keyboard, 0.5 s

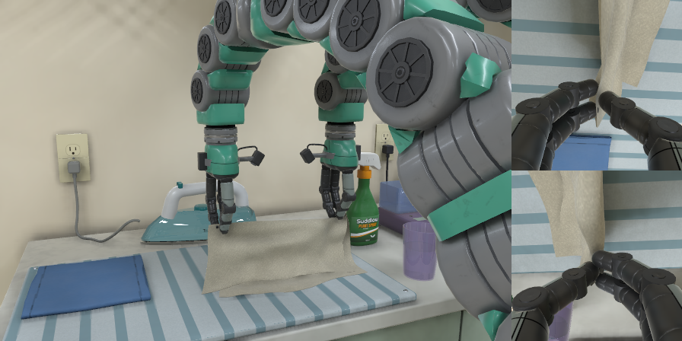R 168 240 845, 0 100 -1, -36 1 93, 0, tips 0 -6 146, 12 4 147, -12 5 147. L -62 239 759, 0 100 -1, 36 -1 -93, 0, tips 0 10 146, 12 -6 148, -12 -5 147. Camera 1266, 0 18 98, 100 0 0

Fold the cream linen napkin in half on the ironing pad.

R> a17 f51 w45 L> a17 f52 w45
